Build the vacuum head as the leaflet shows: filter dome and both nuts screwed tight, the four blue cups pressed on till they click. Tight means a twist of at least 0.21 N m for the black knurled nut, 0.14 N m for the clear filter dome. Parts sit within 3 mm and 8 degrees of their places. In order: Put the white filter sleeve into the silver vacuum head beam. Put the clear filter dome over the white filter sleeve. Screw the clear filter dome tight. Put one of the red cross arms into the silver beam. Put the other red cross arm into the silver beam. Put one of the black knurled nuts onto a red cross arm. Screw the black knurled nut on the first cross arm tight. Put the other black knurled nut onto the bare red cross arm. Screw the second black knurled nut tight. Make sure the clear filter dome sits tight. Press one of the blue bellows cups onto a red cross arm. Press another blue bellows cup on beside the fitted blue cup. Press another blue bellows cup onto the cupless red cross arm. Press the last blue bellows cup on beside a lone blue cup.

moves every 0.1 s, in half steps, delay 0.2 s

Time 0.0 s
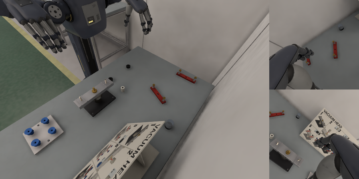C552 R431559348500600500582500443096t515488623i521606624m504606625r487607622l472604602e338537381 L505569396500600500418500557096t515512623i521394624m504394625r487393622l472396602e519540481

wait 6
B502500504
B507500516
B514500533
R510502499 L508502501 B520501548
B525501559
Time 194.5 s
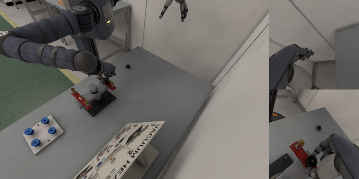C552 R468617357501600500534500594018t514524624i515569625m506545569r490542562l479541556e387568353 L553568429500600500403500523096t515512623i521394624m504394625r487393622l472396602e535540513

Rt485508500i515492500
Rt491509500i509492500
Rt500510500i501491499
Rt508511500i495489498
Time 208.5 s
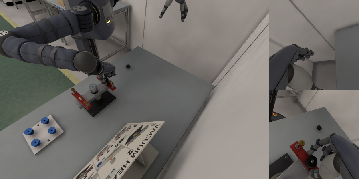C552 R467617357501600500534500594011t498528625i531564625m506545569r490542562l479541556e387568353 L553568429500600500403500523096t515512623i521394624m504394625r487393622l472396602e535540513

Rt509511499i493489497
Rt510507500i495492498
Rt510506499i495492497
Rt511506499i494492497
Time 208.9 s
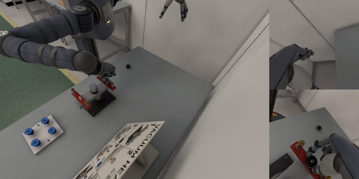C552 R467617357500600500534500594003t500534625i529560626m506545569r490542562l479541556e387568353 L553568429500600500403500523096t515512623i521394624m504394625r487393622l472396602e535540513

Rt512506498i493493496
Rt512507498i493492497
R500500500t513509497i494491496
Rt512510497i494490497
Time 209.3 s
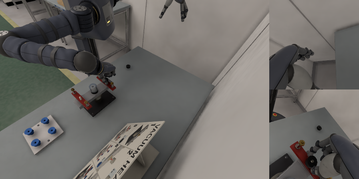C552 R467617357500600500534500594009t504530625i524563626m506545569r490542562l479541556e387568353 L553568429500600500403500523096t515512623i521394624m504394625r487393622l472396602e535540513

Rt511512497
Ri497489497
Rt503499500i498502500
Rt502496500i499505500
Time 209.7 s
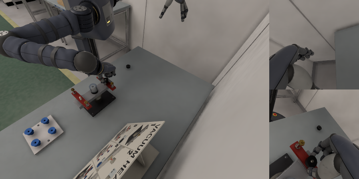C552 R468617357501600500534500594014t512527625i516565626m506545569r490542562l479541556e387568353 L553568429500600500403500523096t515512623i521394624m504394625r487393622l472396602e535540513

Rt500497500i502504500
Rt494499499i507502499
Rt487503500i513497500
Rt484507500i514493500
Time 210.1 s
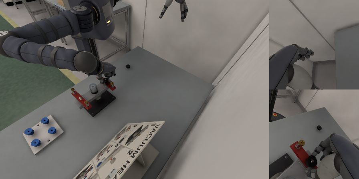C552 R467617357500600500534500594019t514524625i516569626m506545569r490542562l479541556e387568353 L553568429500600500403500523096t515512623i521394624m504394625r487393622l472396602e535540513

Rt489509500i510492500
Rt498510499i502491499
Rt506511499i496489498
Rt510511499i494488497
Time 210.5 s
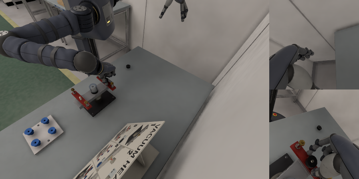C552 R467617357501600500534500594009t497530625i531562626m506545569r490542562l479541556e387568353 L553568429500600500403500523096t515512623i521394624m504394625r487393622l472396602e535540513

Rt510507500i494491498
Rt510507500i494492497
Rt511506499i494492497
Rt512507498i494492496
